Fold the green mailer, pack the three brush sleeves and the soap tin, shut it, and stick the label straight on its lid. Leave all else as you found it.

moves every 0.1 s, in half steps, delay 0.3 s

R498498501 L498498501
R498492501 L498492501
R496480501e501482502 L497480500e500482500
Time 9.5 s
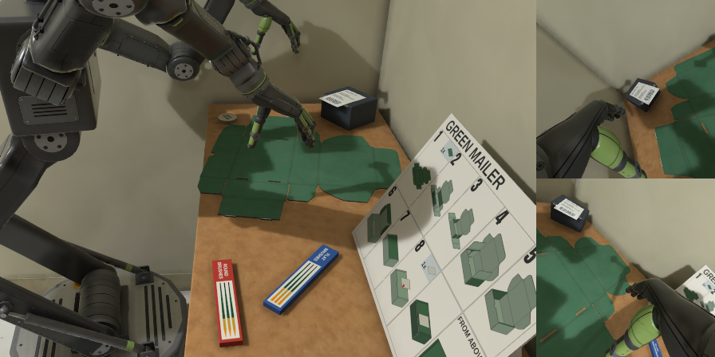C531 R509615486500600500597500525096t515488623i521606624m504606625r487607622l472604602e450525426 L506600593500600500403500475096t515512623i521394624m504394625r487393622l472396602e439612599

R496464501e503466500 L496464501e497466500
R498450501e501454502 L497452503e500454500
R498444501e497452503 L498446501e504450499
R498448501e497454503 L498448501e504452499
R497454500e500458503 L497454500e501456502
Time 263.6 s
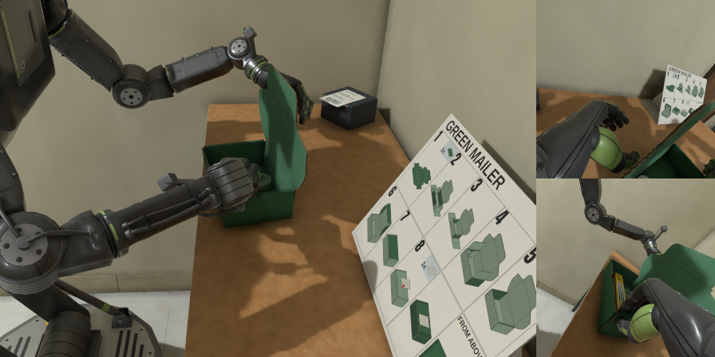C531 R485634459501593537501463593007t513533624i520552625m504557626r487564622l473552609e427600375 L514615519505553415400500494051t515486625i521420626m504419625r488419621l473417609e414613552

L510498477499500506500e513488503
L504498486e510494497
L501496494t501502500
hold
hold
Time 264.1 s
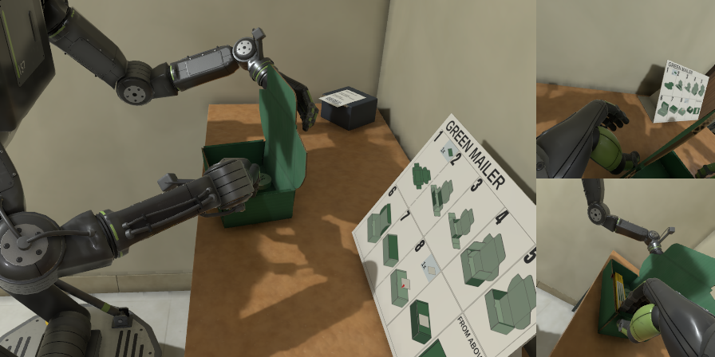C531 R485634459501593537501463593007t513533624i521552625m504557626r488564622l473552609e427600375 L516615512501553415400493494052t515487624i521420626m504419625r488419621l473417609e418611552

Rt508523491i499491496m500492496 L509500521500498500500t501502501
Rt510533485i499485493m500489494r500492497 L523502544
R498498501t510534484 L530500558501500502500t500501501
Ri497483492m501488494l500499500 L531502560500500503500
Ri493483492 L534502560500500503500t499499500
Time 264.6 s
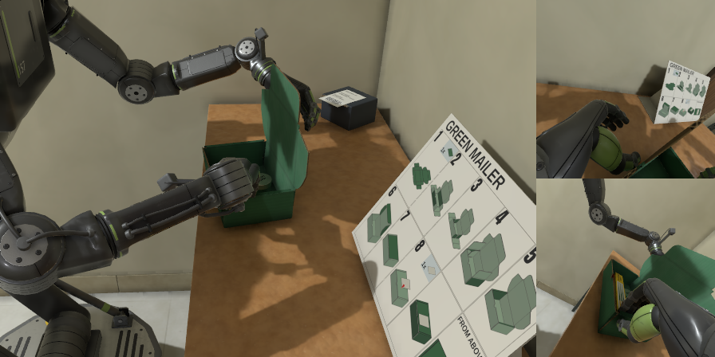C531 R485634459501593537501463593007t513533624i521552625m504557626r488564622l473552609e427600375 L517616513501553415400493494053t516488624i521420626m504419625r488419621l473417609e419610552

Ri493482491 L534500558
L531498554501498502500t499498500
L526502548
L516500529
hold
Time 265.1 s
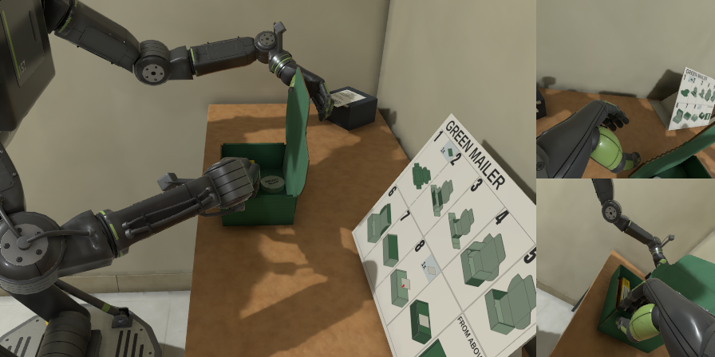C531 R485634459501593537502463593005t517535623i523554626m504556625r488560621l472551609e427600375 L528617530500552415401491494053t515488625i521420626m504419625r488419621l473417609e428598556

L497498500
hold
Rt506531485l502500500
hold
hold
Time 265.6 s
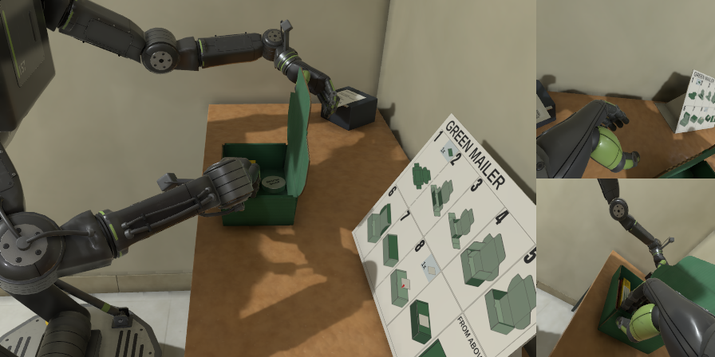C531 R485634459502593537501463593005t516535623i521554626m504556625r487560621l472551609e426600375 L531617535500553415401490494052t515487625i521420626m504419625r488419621l473417609e433591557

R498500501 L496496498
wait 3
Rt503517495i499489496m500494498r500498499l501500500
Rt500501500i500499500m500499500r500500501l500501500
Rt500498500i500502500m500502500r500502500l500502500
Rt500496499i500504499m500504499r500504500l500503500
Rt500490499i500513499m500509499r500511500l501517500
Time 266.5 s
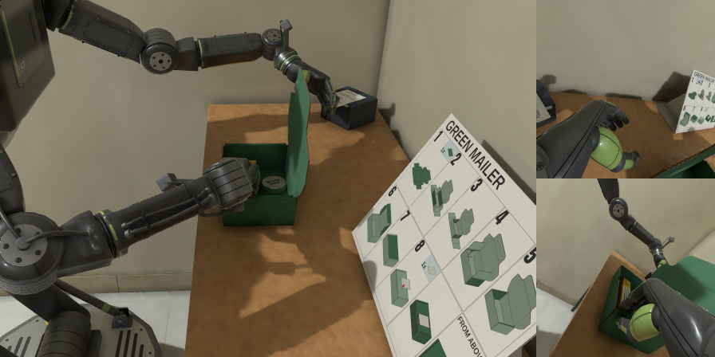C531 R485634459502593537501463593006t516535624i521554626m504557626r487560621l472550609e426601375 L531617535500553415401490493052t515486625i521420626m504419625r488419621l473417609e433591557

Rt500487500i500519499m500513499r500511500l501520501
Rt500493501i500512500m500509500r500507500l501518500
Ri500504500r500500501
Ri500498500m500500501r500498501
Rt499501500
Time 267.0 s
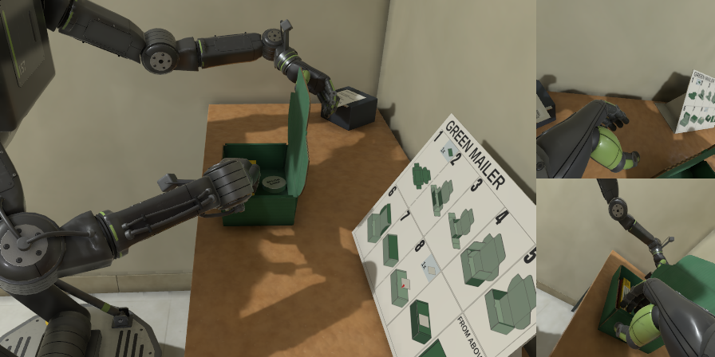C531 R485635459501593537502463593031t516523623i521570625m504568625r487571621l473568610e426601375 L531617535500553415401490493052t515486625i521420626m504419625r488419621l473417609e433591557

hold
Rl500499500
hold
R498482501
R501456504497500500500
R507450531486498501500
R512470575467494501500
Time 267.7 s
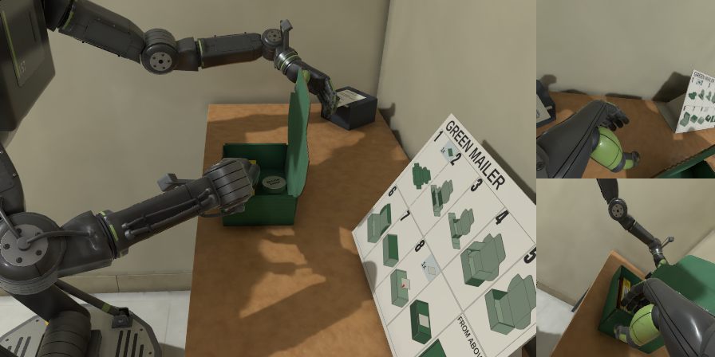C531 R485635459501593537502463593032t515523624i521570625m504570626r487570622l473572609e426601375 L531617535500553415401490493052t515486625i521420626m504419625r488419621l473417609e433591557

R519494603455494498500
R523510605452494498500
R516530577463496499500
R506550536483498498500
R499554506
